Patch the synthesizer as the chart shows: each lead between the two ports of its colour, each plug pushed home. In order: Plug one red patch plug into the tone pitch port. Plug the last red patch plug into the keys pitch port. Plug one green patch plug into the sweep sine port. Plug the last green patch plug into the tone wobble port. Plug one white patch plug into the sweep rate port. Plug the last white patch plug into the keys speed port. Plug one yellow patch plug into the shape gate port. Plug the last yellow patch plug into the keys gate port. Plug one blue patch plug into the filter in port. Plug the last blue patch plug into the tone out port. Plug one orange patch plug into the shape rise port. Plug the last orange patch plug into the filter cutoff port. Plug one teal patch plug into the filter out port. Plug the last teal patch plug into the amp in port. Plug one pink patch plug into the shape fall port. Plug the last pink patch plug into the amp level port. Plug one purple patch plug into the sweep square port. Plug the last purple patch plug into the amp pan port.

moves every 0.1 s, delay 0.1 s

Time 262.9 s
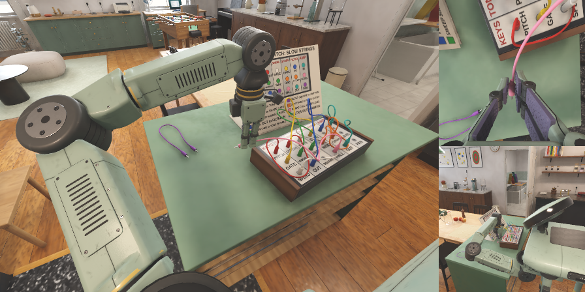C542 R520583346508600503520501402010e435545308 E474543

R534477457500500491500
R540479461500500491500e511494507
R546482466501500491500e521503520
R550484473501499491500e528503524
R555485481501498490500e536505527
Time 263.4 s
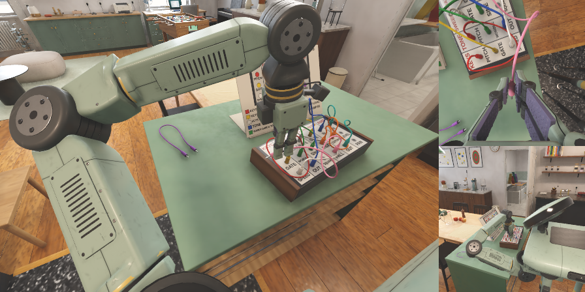C542 R538571325523597506520501402010e439542310 E474543

R557485490502497490500e540503526
R558486500502496490500e545507527
R558486510502495490500e544502521
R557488519503494490500e542501516
R554489525503493491500e541506515
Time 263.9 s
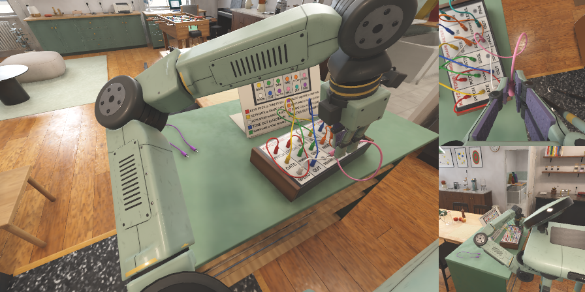C542 R568563321538592510526500403010e462543322 E474543

R552490531503491491500e539505512
R550491536504489491500e535498506
R546491540505488491500e533498504
R543492543505487491500e535507506
R539494547506485491500e532507505
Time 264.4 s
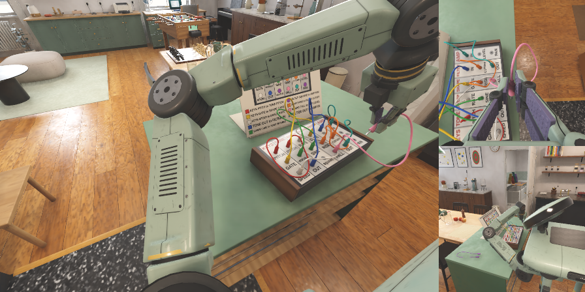C542 R595558338549585522542500409010e483543328 E474543

R534496551506482492500e528501501
R525498554507480492500
R516502557508478492500
R508510558508475493500
R501518554508473494500
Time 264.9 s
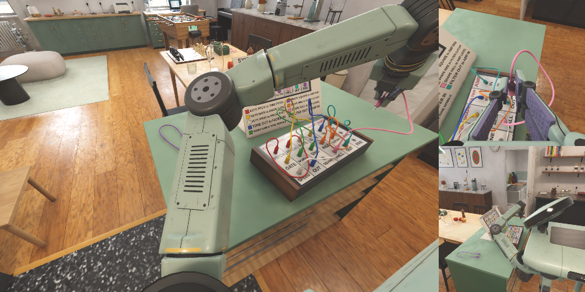C542 R611556364548574546569500427010e497544328 E474543

R497529543509471495500
R495538533510470496500
R496545519509472497500
R498545506508475498500
R499539497506481499500
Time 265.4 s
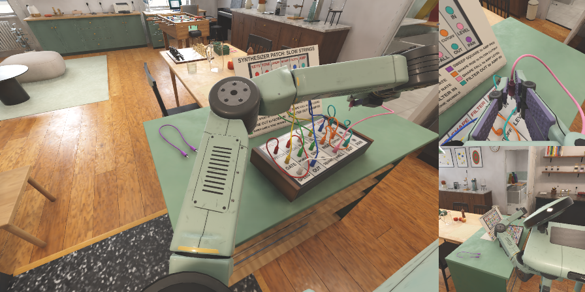C542 R611573384523562575596500471010e508547328 E474543

R500532493504486500500
R499521493502492500500
R500513495501496500500
R500506497500498500500
R500502499
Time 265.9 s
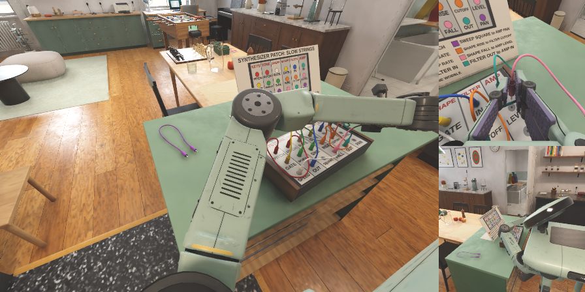C542 R611587382506557582600500492010e517552327 E474543

hold
hold
R500502497
R499504494
R499505494
R500505496
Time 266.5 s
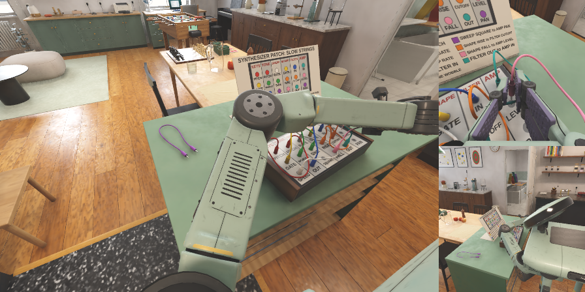C542 R611588380505557582600500493010e517552327 E474543

R501505498
R500505499
R500506499
R500507499
R500505497
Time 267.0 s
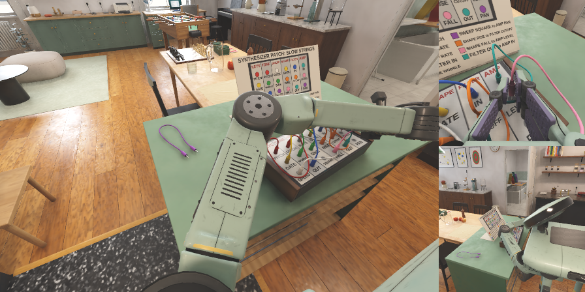C542 R611591379506556582600500493010e517553328 E474543

R499505495
R499504493
R499504491
R500505491
R500505493
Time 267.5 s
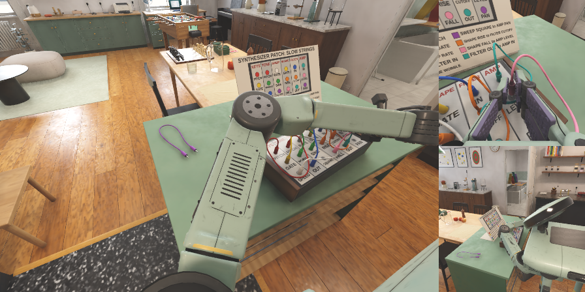C542 R610591378506555583600500493011e517553328 E474543

R500506496
R500505499
R500504500493500501500
R500504500489500501500
R500504499491500501500
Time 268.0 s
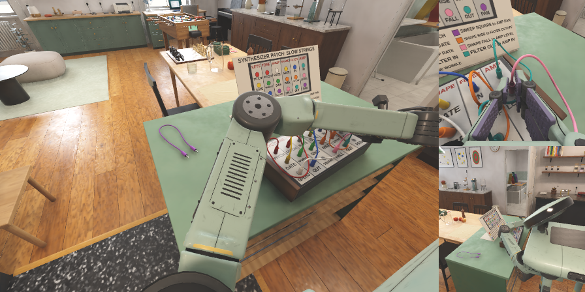C542 R610592377505558581600500493011e517553328 E474543

hold
hold
hold
R500506498
R500507497
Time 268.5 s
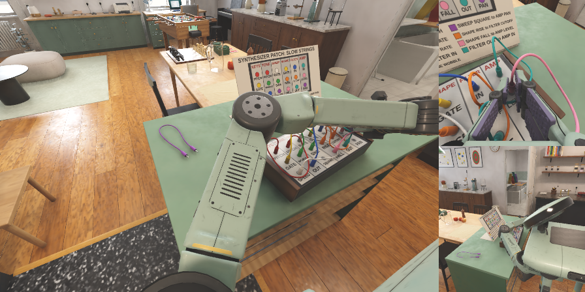C542 R610591377505563577600500494011e517553328 E474543

R500509497
R500511498
R500511499
R500511499
R500510499
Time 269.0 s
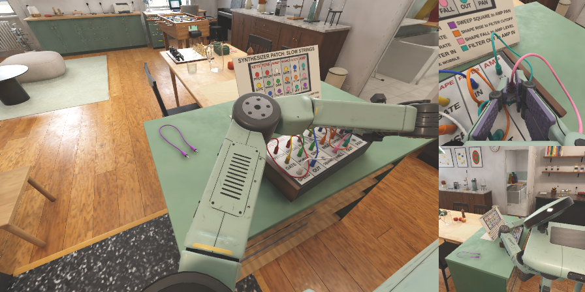C542 R610593376505563578600500494011e517554328 E474543

hold
R500506499
R500502499
R500501499
hold
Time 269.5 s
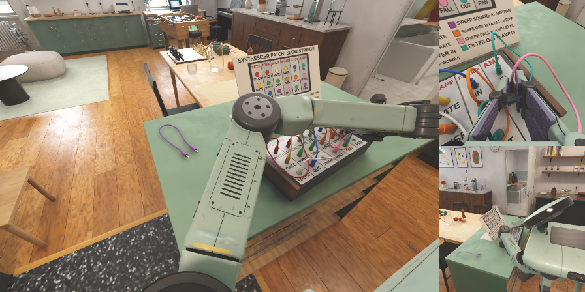C542 R610593376505563577600500494011e517554328 E474543

hold
R500500500500500500500
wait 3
R500500500500500500514
R500500500500500500513
hold
hold
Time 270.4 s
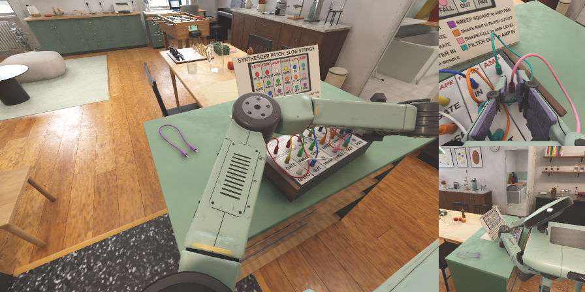C542 R610593376505564577600500493020e517554328 E474543

hold
hold
R500499498
R500496495499500500500
R499489490498500500500
R499478483496500500500
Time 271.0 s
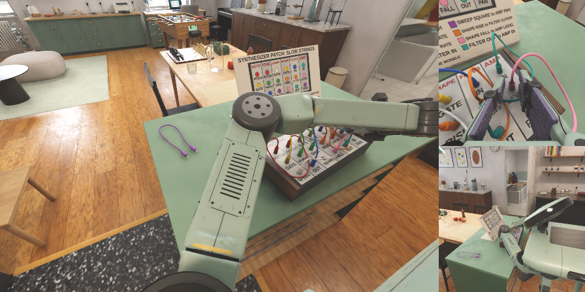C542 R610592374505564576600500494024e517554328 E474543

R498467477495501501500
R498456471493502501500
R495453468491504501500
R492451465491507501500
R487454463493510501500
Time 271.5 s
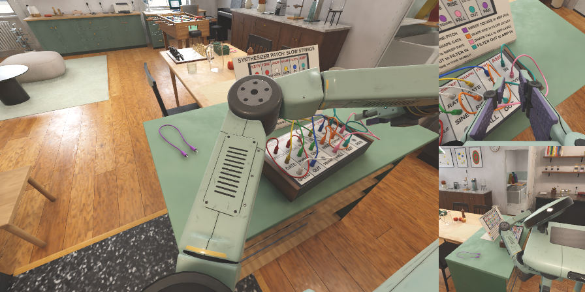C542 R608571360508573568599500489024e515544325 E474543

R481461460495513501500
R474470457496514501500
R466482457497511501500
R459491459497507501500e464498503
R452499462496504502500e463503504
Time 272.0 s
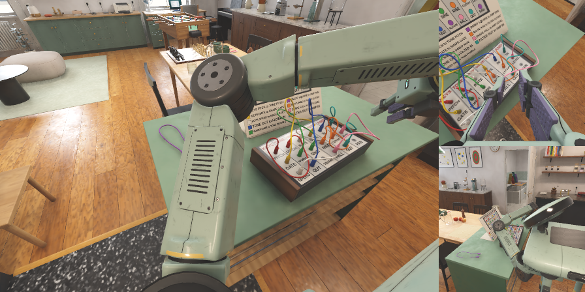C542 R595555338521578560595500467024e501535323 E474543

R448505468496500502500e463505503
R444509474495496502500e462506502
R441511480494493502500e459507500
R439512487493491503500e450498491
R438513494493489503500e447497486
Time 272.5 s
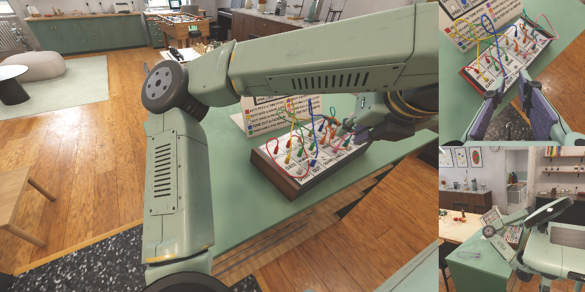C542 R566558323518582554596499471024e480538325 E474543

R437512500492487502500e442496479
R436513505491486502500e442502477
R438513510491485502500e444501471
R439513515491483501500e448507472
R441514520490482500500e452507469
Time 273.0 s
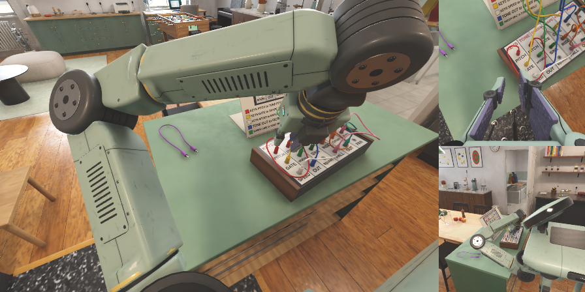C542 R533565325503589545600500494024e449537314 E474543

R443516525489482500500e457508469
R446516530489481499500
R449517533489480498500e473505474
R452518537489480498500e480502478
R455518539489480497500
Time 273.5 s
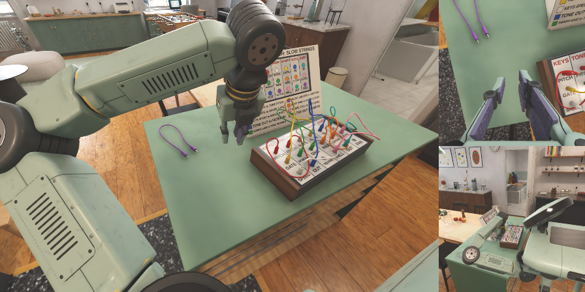C542 R504573340493597525596499529024e428542299 E474543

R458520542490480495500
R460523542490480495500
R464527540491482495500e498509503
R468530537493484495500e499506503
R472532531494486495500e499509504
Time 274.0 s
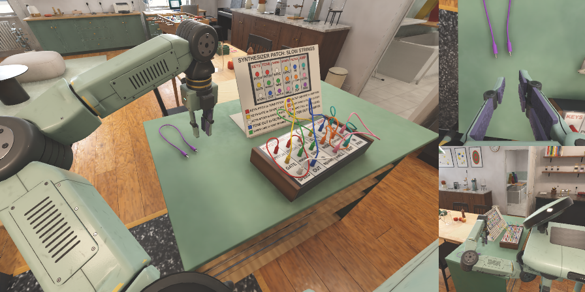C542 R483585362498600503580500560024e424548297 E474543

R480529523496489496500e499514506
R489522514499493498500e499514506
R495515508500497500500e499509503
R498507503
hold
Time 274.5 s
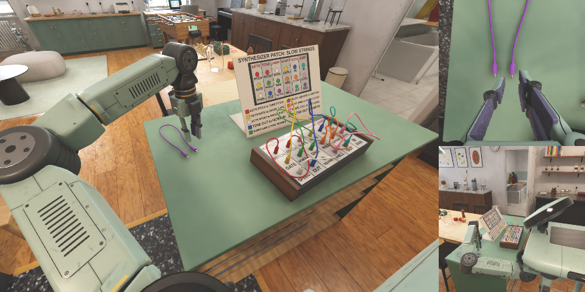C542 R475597371502600497571500571024e423554300 E474543

hold
R498508503500501500500
R495517507500502500500
R493527508500502499500
R493530507501502500500
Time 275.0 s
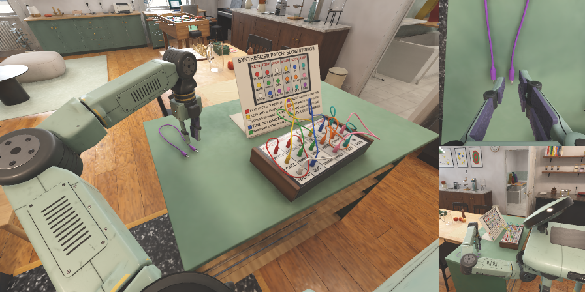C542 R474602373502600497572500569024e423556300 E474543

R495524504
R499514502
R501506500
hold
hold
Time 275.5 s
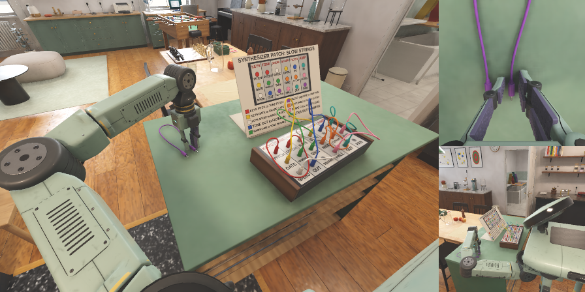C542 R472611374502600498573500568024e422561300 E474543

hold
R500500500500500499476
hold
hold
hold
hold
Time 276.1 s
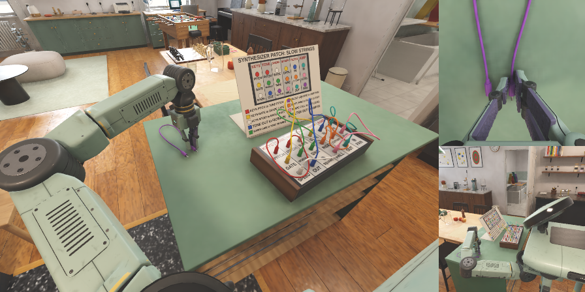C542 R472611374503600498573499568011e421561300 E474543

hold
hold
hold
R500497499500501501500
R501490498500502501500
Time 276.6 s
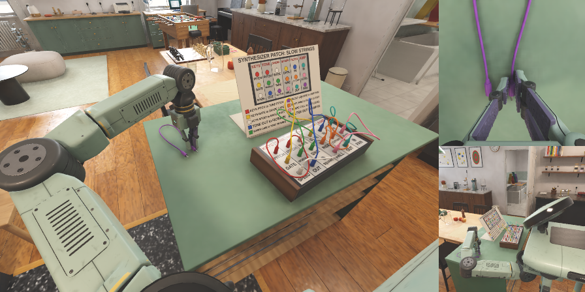C542 R472611374503600498573499568010e421561300 E474543

R505481495500505500500
R509471490501509501500
R514464482502514502500
R521461475503520502500
R526463468503525502500
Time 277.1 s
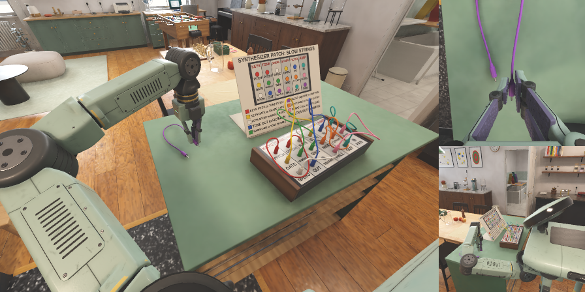C542 R477597368500600501584500555010e422555299 E474543

R531467464504529502500e499489493
R534471461505531501500e499493495
R536475460505530501500e500494497
R537479460506528501500
R539482460507527500500
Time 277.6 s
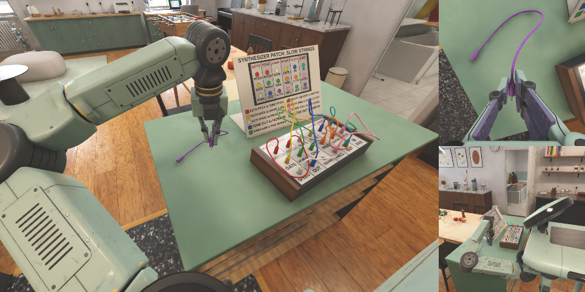C542 R495581348499599511600500505010e422548295 E474543

R541484460508526498500
R543486460508525497500
R545488461509523496500e510499512
R546490463509522495500e514498515
R549492467510520494500e517497518
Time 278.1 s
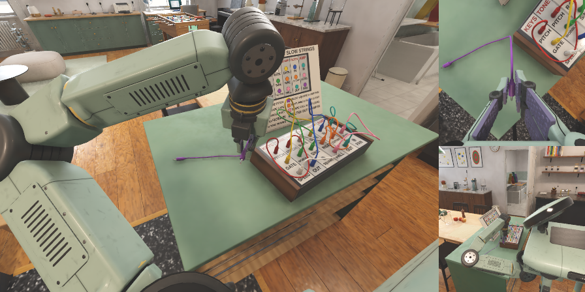C542 R517573327511596526592500460010e425545297 E474543

R552493471510519493500
R554495479510516492500
R557498488511513491500
R559501499512510489500e534500528
R558503511512506489500e537509533
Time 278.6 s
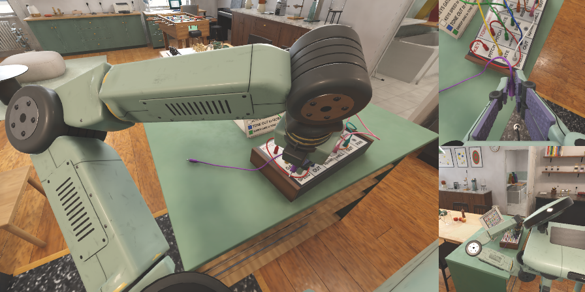C542 R545571316531587539577501436010e438540307 E474543

R554505522512500488500e538514532
R549506531513495488500e537512526
R544508538514491488500e534507520
R537510544514488489500e535514521
R531514545514487490500e535514518
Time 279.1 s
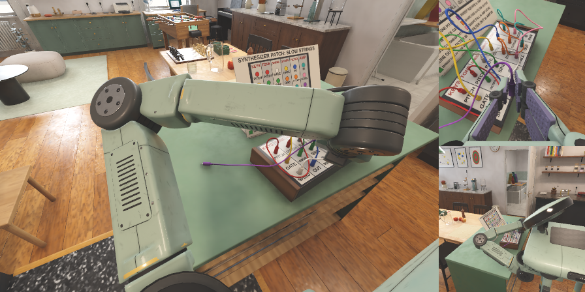C542 R571574330543569559581501441010e458544321 E474543

R526519542512486492500e533509514
R518521532510489494500
R512523523507492496500
R506521514505495497500
R503516507502497498500
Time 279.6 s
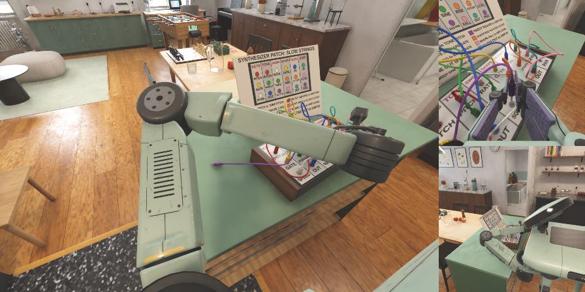C542 R581585347536552577591500458010e473549328 E474543

R502510502
R501504501500499500500
R500501501
hold
hold
R499504497
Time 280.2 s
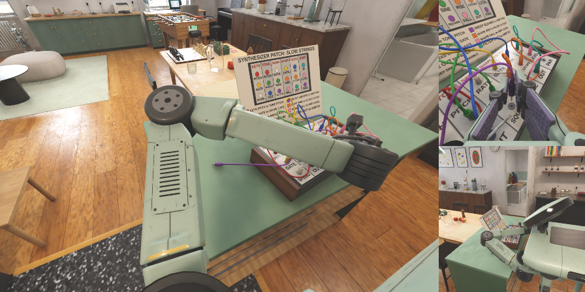C542 R582588349535551579591500460010e475551329 E474543

R498508495
R498509496
R499508498
R500507499
R500506499
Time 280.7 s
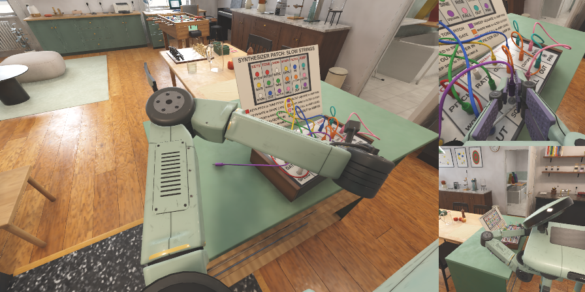C542 R581591347535551579591500460010e475552330 E474543

R498506497
R497505495
R497505493
R496504492
R496505492
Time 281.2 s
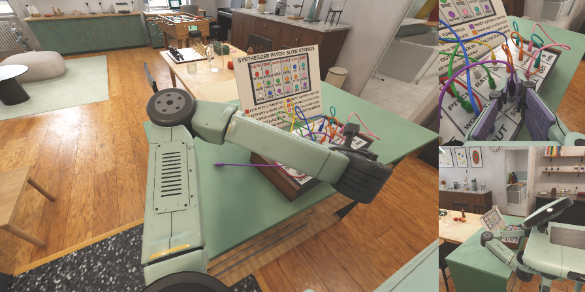C542 R581591346536548580592499460011e475553330 E474543

R497506494
R498506497
R499505499498500502500
R499505501492500504500
R500504502485500507500
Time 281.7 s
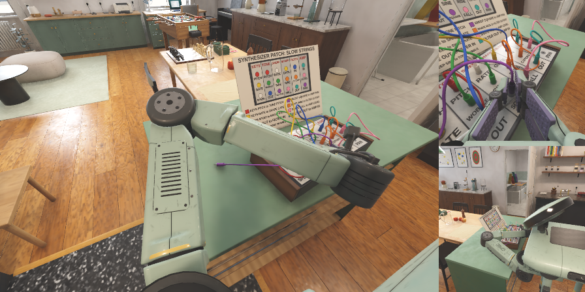C542 R580592344535549579591500460011e475552330 E474543

R500504502482500508500
R500504501484500507500
R500504500490500505500
R500504500495500502500
hold
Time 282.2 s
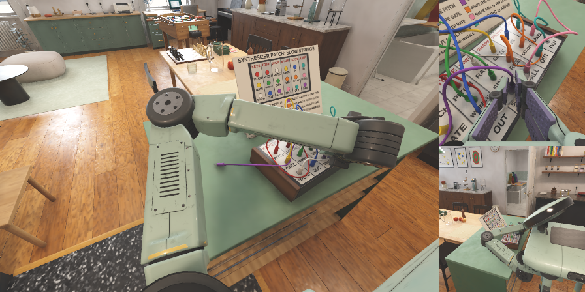C542 R580592345529570565592500460011e476552330 E474543

hold
R499507499
R499510498
R499513498
R499513499
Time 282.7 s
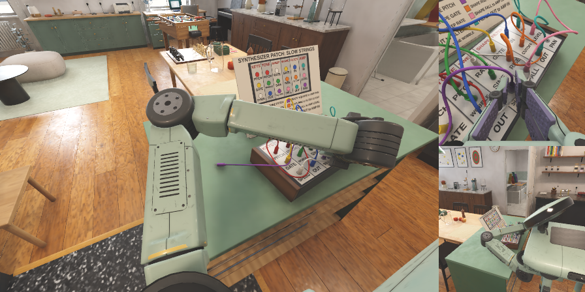C542 R580593345529570565592499460011e476553330 E474543

R500510500
hold
R500507500
R500503500
R500502500
hold
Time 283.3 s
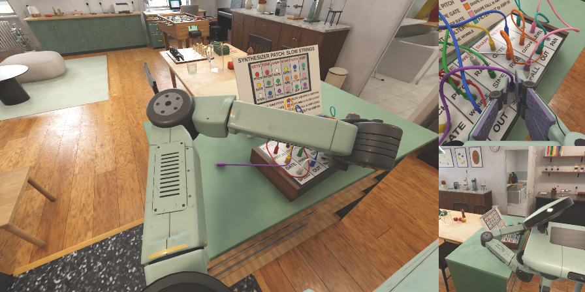C542 R580593345529570565592499460011e476553330 E474543

hold
R500500500500500500500
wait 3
R500500500500500500514
R500500500500500500513
hold
hold
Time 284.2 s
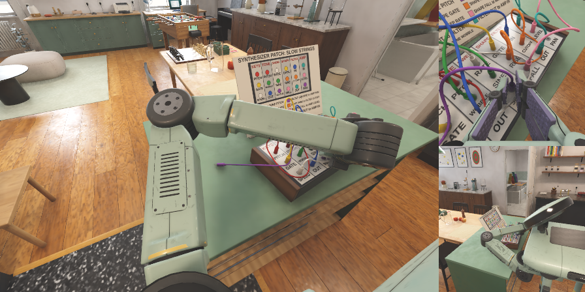C542 R580593345529570565592499460014e476553330 E474543

hold
hold
R500499499
R498495496499500501500
R496488491498500502500
R494477486497500502500
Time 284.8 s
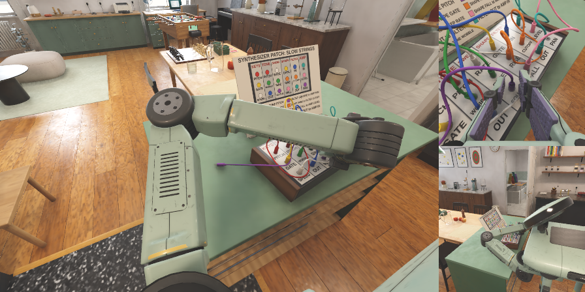C542 R580592344529571564592500460024e476552330 E474543

R490466481494501502500
R486457477491501504500
R479454473487501506500
R472460470484503508500
R463469470482505509500e487496495
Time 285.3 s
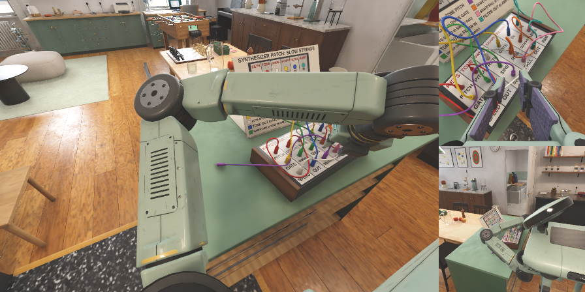C542 R573574333525581554591500458024e473544326 E474543

R453478472481508510500e477501494
R446489478482511511500e463499488
R442498487484514511500e451497480
R439504497487518510500e446501475
R438509508489521509500e445506472
